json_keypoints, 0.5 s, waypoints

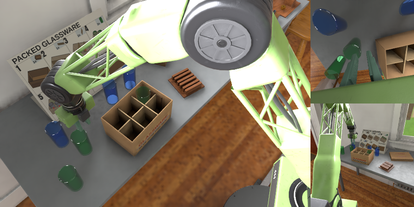R 870 83 144, 0 0 -100, -29 -96 0, 24. Base. Camera 491 384 907, 20 -52 -83, -93 -38 1
{"arm": {"points": [870.2, 83.3, 263.6, 876.5, 104.1, 143.6, 863.6, 62.0, 143.7]}, "base": [0.0, 0.0, 0.000]}

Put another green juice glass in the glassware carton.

{"arm": {"points": [874.6, 91.5, 262.6, 880.7, 112.2, 142.6, 867.8, 70.2, 142.7]}, "base": [-0.1, -0.1, 0.000]}
